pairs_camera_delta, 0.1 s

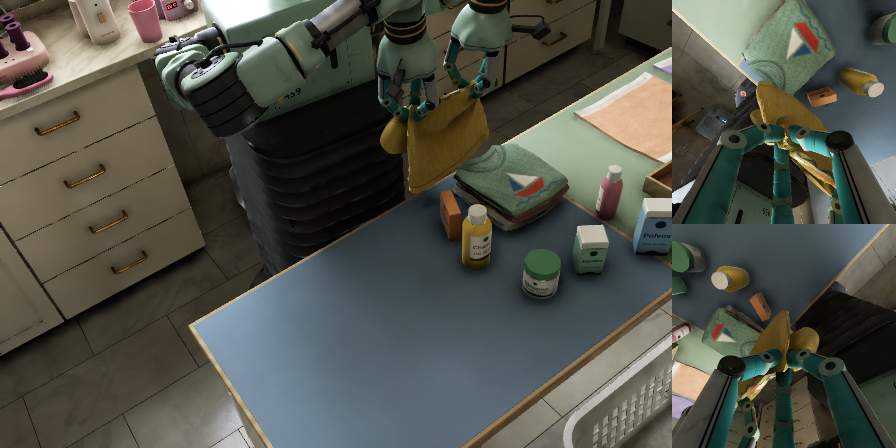R 123 -183 1058, 15 62 77, -70 -49 52, 5, tips 0 -12 146, 6 5 145, -11 6 145. L 232 -233 1116, 0 70 72, 34 68 -66, 6, tips 0 13 145, 10 -3 143, -7 -7 143. Base. Camera 1704, -12 -71 -70

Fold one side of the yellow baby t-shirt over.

R: position x=-33 y=+12 z=-4 rotation rx=-0.1 ry=-0.6 rz=-0.7 grip=-5 thumb thumb_x=+0 thumb_y=+8 thumb_z=-4 index index_x=-6 index_y=-5 index_z=-4 middle middle_x=+10 middle_y=-5 middle_z=-5 | L: position x=-32 y=+13 z=-5 rotation rx=-0.1 ry=-0.1 rz=+0.1 grip=-6 thumb thumb_x=+0 thumb_y=-16 thumb_z=-9 index index_x=-19 index_y=+7 index_z=-11 middle middle_x=+15 middle_y=+12 middle_z=-12
